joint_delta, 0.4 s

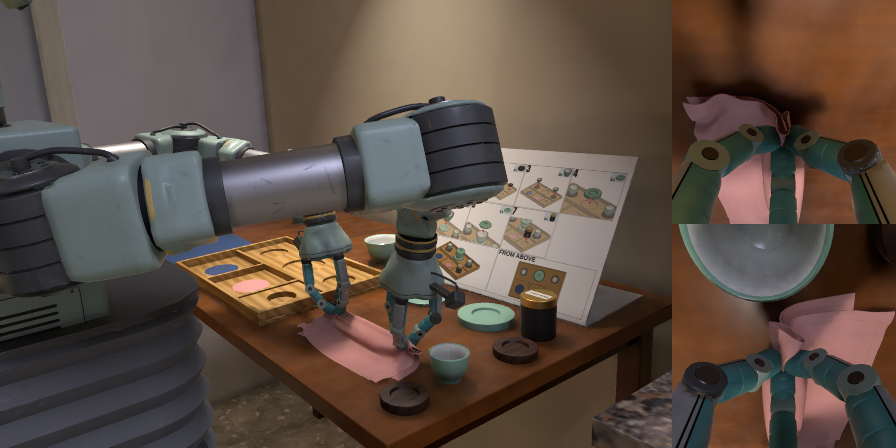R joints 97 31 -113 94 -97 71 68, 526 -116 38, 0 21 -98, -87 49 11, 1, tips 0 -10 147, 7 5 147, -7 3 149. L joints 88 27 -98 92 -110 83 70, 526 72 38, 0 -21 -98, 87 49 -11, 2, tips 0 8 148, 8 -6 147, -7 -5 149. Torso joints 306. Base. Camera -22 -787 442, 53 81 -24, 83 -56 -7

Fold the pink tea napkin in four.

R479478502429514502449499t500509495i489493493m516491491 L487477498427510494452498t500490495i489508493m514508492 B500500500
